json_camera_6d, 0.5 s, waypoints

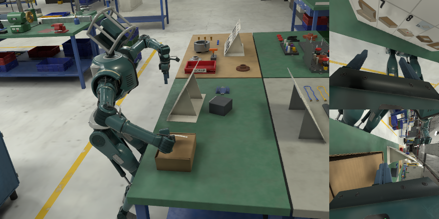R 5 137 1579, -1 -9 100, -17 -98 -9, 0. L 16 -208 2166, 9 88 46, -12 47 -88, 90. Base. Camera 986, -8 -88 -46
{"right": {"position": [0.005, 0.137, 1.579], "rotation": [-0.986, 0.169, 0.006, -0.168, -0.982, -0.089], "gripper": 0.000}, "left": {"position": [0.016, -0.208, 2.166], "rotation": [0.989, -0.021, -0.143, -0.117, 0.468, -0.876], "gripper": 0.090}, "base": [0.000, 0.000, 0.000]}

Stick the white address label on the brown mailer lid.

{"right": {"position": [0.012, 0.125, 1.600], "rotation": [-0.985, 0.172, -0.003, -0.171, -0.981, -0.089], "gripper": 0.000}, "left": {"position": [0.016, -0.208, 2.166], "rotation": [0.989, -0.021, -0.143, -0.117, 0.468, -0.876], "gripper": 0.090}, "base": [-0.001, -0.021, -0.006]}
